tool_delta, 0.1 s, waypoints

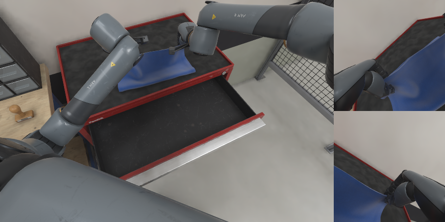R 59 448 603, -7 91 40, -15 -41 90, 0, tips 15 40 124, 24 51 125, 6 51 126, -13 48 121. L -163 458 503, -1 100 0, 32 0 -95, 0, tips 16 -37 124, 24 -50 125, 6 -50 125, -13 -47 121. Camera 1495, 0 84 54, 100 0 0

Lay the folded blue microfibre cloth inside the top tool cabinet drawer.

R505511533492502497500t506538479i498476488m500486492r500500500 L499484520500500506500t507461479i498522488m500511493r500500500
